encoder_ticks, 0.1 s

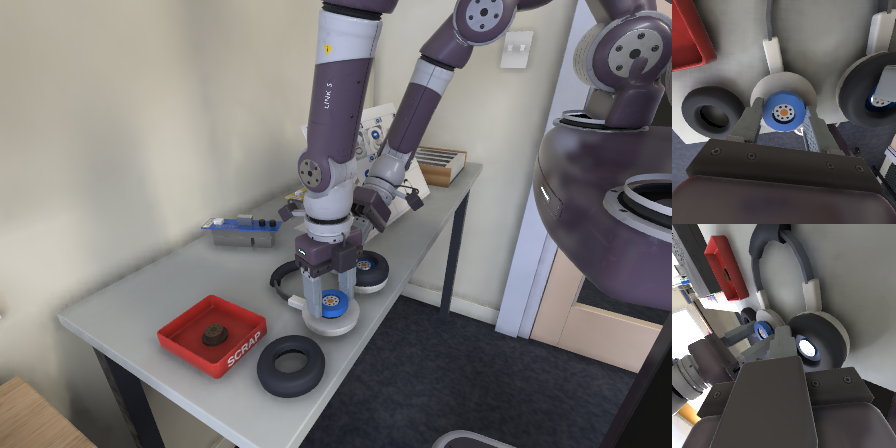R joints -4 24 85 50 88 44 -62, 430 -7 64, 18 71 -69, -16 -67 -73, 0. L joints -13 45 27 95 -1 13 166, 417 105 46, -1 0 -100, -47 -88 0, 55. Torso joints 778. Base. Camera 226 520 412, 36 -82 -45, -92 -39 -1
2000,2326,3020,2614,3050,2545,1344,0,1896,2564,2360,3126,2040,2194,3933,55,778,0,0,2048

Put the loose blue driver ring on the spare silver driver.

1996,2333,3018,2613,3049,2538,1348,0,1897,2572,2362,3120,2040,2189,3932,45,778,0,0,2048
